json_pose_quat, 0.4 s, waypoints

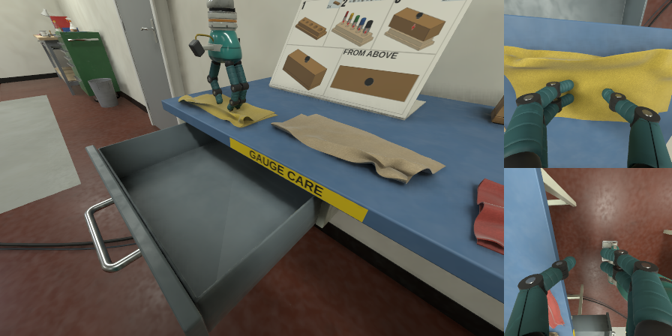R 273 -402 985, 1 0 -100, -100 0 -1, 36, tips 0 -27 146, 12 26 146, -12 26 147. L 474 470 881, -2 2 -100, -1 100 2, 41, tips 0 30 146, 12 -29 147, -12 -29 147. Base. Head 46 36. Camera 168 63 1032, 57 58 -58, 72 -70 0
{"right": {"position": [0.273, -0.402, 0.985], "rotation": [0.005, -0.706, 0.708, -0.001], "gripper": 0.036, "thumb": [0.000, -0.027, 0.146], "index": [0.012, 0.026, 0.146], "middle": [-0.012, 0.026, 0.147]}, "left": {"position": [0.474, 0.470, 0.881], "rotation": [0.011, 0.005, -1.000, -0.008], "gripper": 0.041, "thumb": [0.000, 0.030, 0.146], "index": [0.012, -0.029, 0.147], "middle": [-0.012, -0.029, 0.147]}, "base": [0.000, 0.000, 0.000], "head": [0.800, 0.620]}

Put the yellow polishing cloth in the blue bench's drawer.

{"right": {"middle": [-0.012, 0.027, 0.147]}, "left": {"position": [0.474, 0.470, 0.874]}, "head": [0.798, 0.620]}
